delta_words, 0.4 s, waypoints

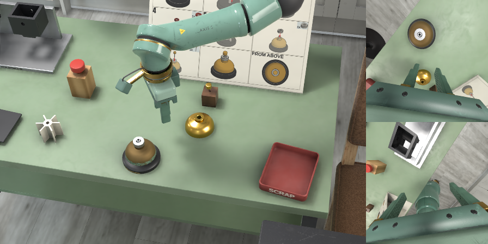R -382 860 1365, 0 100 0, -52 0 85, 110. L -107 1009 920, 0 100 1, -35 -1 94, 40. Base. Camera 1114, -4 75 66, 100 6 0

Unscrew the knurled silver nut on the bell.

R right 0 tipaway 0 L left 56 down 4 near 58 tipnear 1 B500500500
